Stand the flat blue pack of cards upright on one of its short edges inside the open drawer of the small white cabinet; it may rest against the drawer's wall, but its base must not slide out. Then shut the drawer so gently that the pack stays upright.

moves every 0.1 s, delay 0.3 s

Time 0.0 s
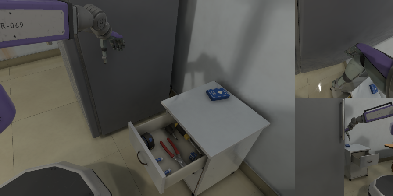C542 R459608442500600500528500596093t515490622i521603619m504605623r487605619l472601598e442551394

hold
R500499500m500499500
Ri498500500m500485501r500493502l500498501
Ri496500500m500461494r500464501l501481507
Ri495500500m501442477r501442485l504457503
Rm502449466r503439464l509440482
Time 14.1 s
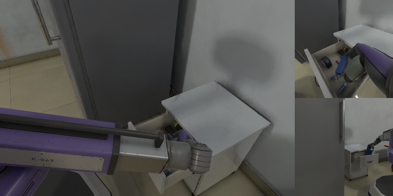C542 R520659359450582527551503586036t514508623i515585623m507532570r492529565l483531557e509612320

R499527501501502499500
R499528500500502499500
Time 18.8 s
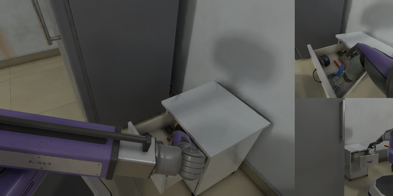C542 R518655353466590528545489589050t515499622i516594621m506536586r491531578l482532570e502609315

R491499479503490483500
R491498479503490484500
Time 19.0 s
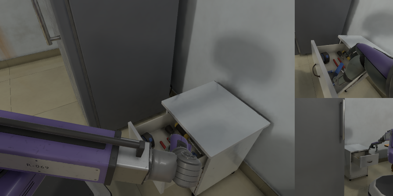C542 R516655349475593528536482592050t515499622i516594621m506536586r491531578l482532570e499608311

R492498479502490484500
R492498479502490484500
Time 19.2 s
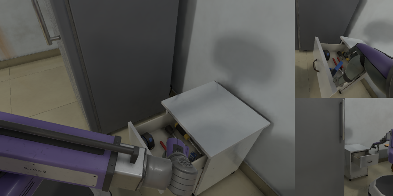C542 R515655345485595528527476593050t515499622i516594621m506536586r491531578l482532570e495608307

R492499478503490483500
R492499478503490484500
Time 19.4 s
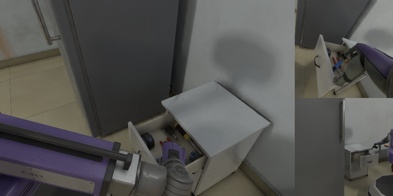C542 R514655341492595529520473594050t515499622i516594621m506536586r491531578l482532570e492608303

R492499479503490484500
R492500479502490484500
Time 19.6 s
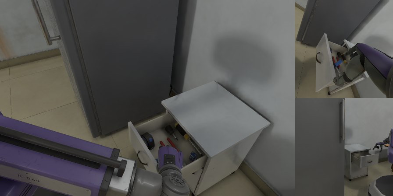C542 R512654336504595531507469595050t515499622i516594621m506536586r491531578l482532570e489608299

R493505482502490484500
R494511485503490483500
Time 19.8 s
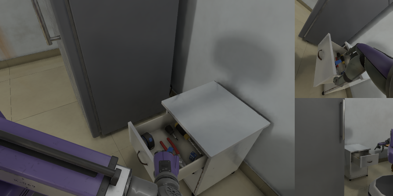C542 R511654331513593534496466594050t515499622i516594621m506536586r491531578l482532570e486609294

R497521490503490483500
R498530495502490484500
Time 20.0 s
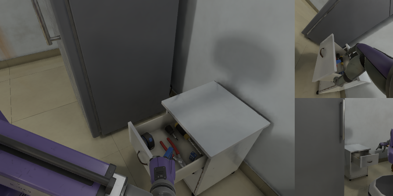C542 R509654327521590537485466593050t515499622i516594621m506536586r491531578l482532570e484610290

R500536499502491484500
R501538500502491484500
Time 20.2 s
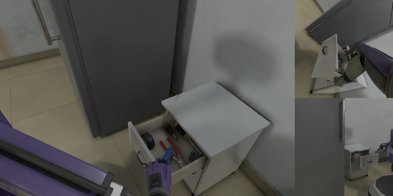C542 R508657324530586541474466590050t515499622i516594621m506536586r491531578l482532570e482612287

R501533500502492487500
R500526500501493490500
